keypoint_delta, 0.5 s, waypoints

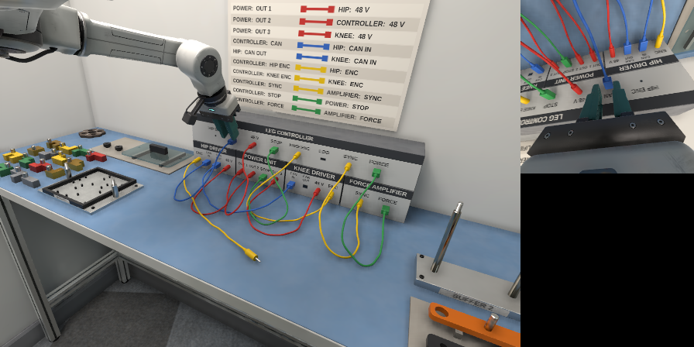R -75 257 780, 25 86 45, -88 0 48, 23. Base. Camera 407, 2 44 90, 100 -4 0

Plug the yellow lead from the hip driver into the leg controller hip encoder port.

R462486417530501436562501469 B500500500
